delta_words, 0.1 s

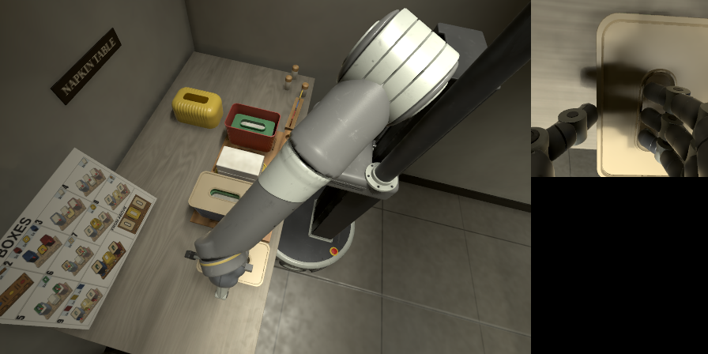R -55 750 94, 0 100 0, 23 0 97, 47, tips 0 -36 175, 30 34 178, 0 35 178, -30 34 178. Base. Camera 836, 6 88 48, 100 -7 0

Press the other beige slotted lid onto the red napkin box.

R left 1 up 47 tipaway 0 close 15t500509498i500494499m500495499r500494499 B500500500
